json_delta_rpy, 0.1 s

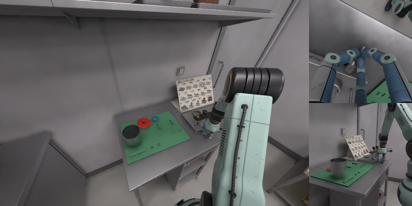R 259 -390 27, 0 0 -100, 18 98 0, 7, tips 0 -11 148, 9 6 147, -9 7 147. Base. Camera 48 167 665, 70 -39 -60, -49 -87 0

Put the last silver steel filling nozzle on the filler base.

{"arm": {"position": {"x": 0.9, "y": -0.2, "z": 0.0}, "grip": 0.00}}
